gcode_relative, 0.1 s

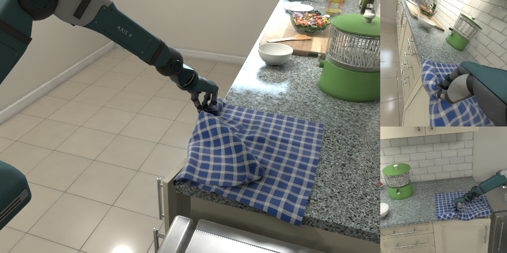R 595 -369 973, 17 7 -98, 66 -75 6, 0, tips 15 37 125, 22 49 125, 4 48 126. Camera -310 -640 1523, 79 27 -55, 33 -94 1

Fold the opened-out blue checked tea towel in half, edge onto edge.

G91 G1 X-5.2 Y1.4 Z-4.9 A0.0 B0.0 C-0.3 S0.0
